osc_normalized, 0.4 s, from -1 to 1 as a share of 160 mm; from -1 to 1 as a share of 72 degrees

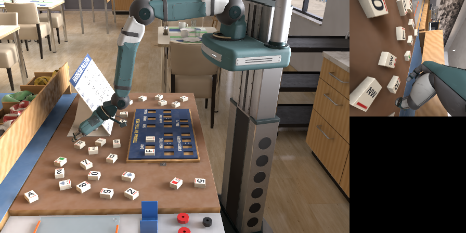R 676 -37 848, 46 -53 -71, 75 66 0, 33, tips 15 13 124, 15 80 125, 7 43 74. Base. Camera 635 1239 1540, -25 -86 -44, -96 27 2

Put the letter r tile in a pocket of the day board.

[0.011, 0.012, -0.055, 0.000, 0.000, 0.000, 0.31, 0.000, 0.000, 0.000, 0.000, 0.000, 0.000, 0.000, 0.000, 0.000, 0.000, 0.000, 0.000]
